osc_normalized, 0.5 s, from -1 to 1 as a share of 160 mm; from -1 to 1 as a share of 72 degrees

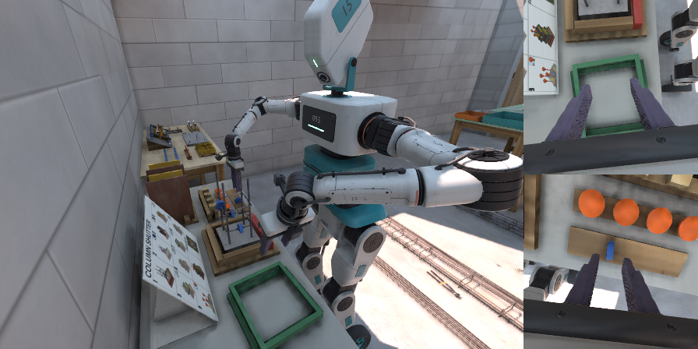R 369 -368 826, 0 0 -100, 11 -99 0, 36. L 423 242 960, 5 -42 -91, -99 -11 0, 60. Base. Camera 632 719 1439, -32 -84 -44, -93 37 -3

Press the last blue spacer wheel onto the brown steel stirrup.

[-0.008, 0.000, -0.080, 0.000, 0.000, 0.000, 0.44, 0.000, 0.000, 0.000, 0.000, 0.000, 0.000, 0.07, 0.000, 0.000, 0.000]
